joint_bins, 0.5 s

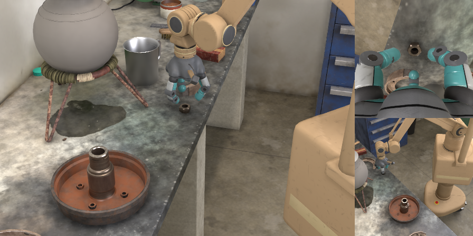R joints -19 60 147 0 90 -26, 595 196 61, 0 0 -100, 70 71 0, 55, tips 0 -38 119, 33 19 119, -32 19 120. Torso joints 105. Camera -555 849 838, 74 -40 -55, -48 -87 -1

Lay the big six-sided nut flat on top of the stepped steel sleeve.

128 142 137 128 128 128 83 128 132 128 124 126 128 132 125 128 128
